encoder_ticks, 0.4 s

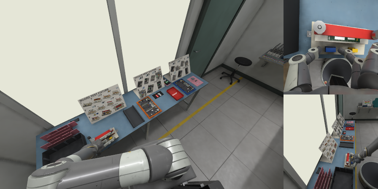R joints -89 72 -26 106 143 -2 9, 378 409 66, 44 -3 -90, 30 -94 18, 50, tips 0 -40 176, 30 123 158, 0 33 178, -30 122 158. Torso joints 996. Base. Camera 15 135 1062, 62 -19 -76, -29 -96 0
1039,2865,1752,3254,3676,2024,2149,50,0,-40,176,30,123,158,0,33,178,-30,122,158,996,0,0,2048

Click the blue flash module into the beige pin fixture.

1035,2753,1757,3328,3654,1981,2151,61,0,-44,176,30,124,157,0,41,178,-30,125,157,996,0,0,2048
